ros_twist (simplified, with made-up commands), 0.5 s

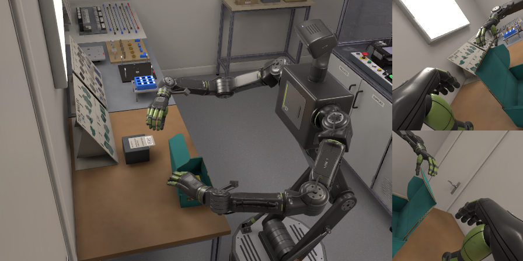R 609 -206 202, 24 51 -82, 41 72 57, 68, tips 15 6 125, 21 88 126, 4 88 125, -13 89 121, -28 91 109. L 608 183 203, 23 -52 -82, -40 72 -56, 68, tips 15 -6 125, 21 -89 126, 4 -89 125, -13 -89 122, -28 -91 109. Base. Camera 908 1225 1278, -25 -76 -60, -96 28 4

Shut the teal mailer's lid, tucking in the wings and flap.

right_twist: {linear: {x: 0.023, y: 0.099, z: -0.007}, angular: {x: 0.37, y: -0.07, z: -0.27}}
right_gripper: {position: 0.076}
right_thumb: {thumb_x: 0.000, thumb_y: 0.000, thumb_z: 0.000}
right_index: {index_x: 0.000, index_y: 0.002, index_z: 0.000}
right_middle: {middle_x: 0.000, middle_y: 0.000, middle_z: 0.000}
right_ring: {ring_x: 0.000, ring_y: 0.000, ring_z: 0.000}
right_little: {little_x: 0.000, little_y: 0.000, little_z: 0.000}
left_twist: {linear: {x: 0.024, y: -0.099, z: -0.006}, angular: {x: -0.37, y: -0.05, z: 0.27}}
left_gripper: {position: 0.076}
left_thumb: {thumb_x: 0.000, thumb_y: 0.002, thumb_z: 0.000}
left_index: {index_x: 0.000, index_y: -0.002, index_z: 0.000}
left_middle: {middle_x: 0.000, middle_y: -0.002, middle_z: 0.000}
left_ring: {ring_x: 0.000, ring_y: 0.000, ring_z: 0.000}
left_little: {little_x: 0.000, little_y: 0.000, little_z: 0.000}
cmd_vel: {linear: {x: 0.000, y: 0.000}, angular: {z: 0.000}}
